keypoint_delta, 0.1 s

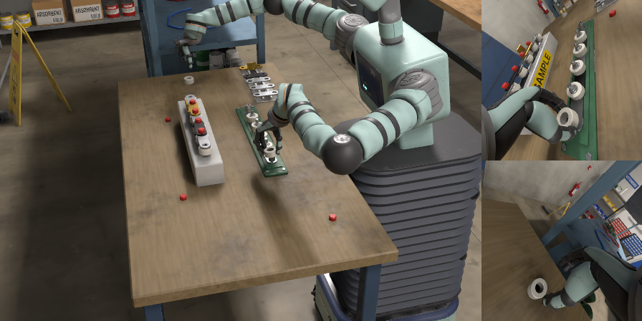R -239 856 2066, 0 100 0, -45 0 89, 55, tips 12 6 105, 20 73 106, 5 73 105. L 49 881 1454, 12 99 -8, 83 -14 -54, 31, tips 13 -18 104, 20 -61 106, 6 -61 105. Base. Camera 936, -2 53 85, 100 4 0

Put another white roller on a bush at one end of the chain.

R500500500t500500500i500499500m500499500 L501501500487503508512499492t501484496i499508499m500508498 B500500500
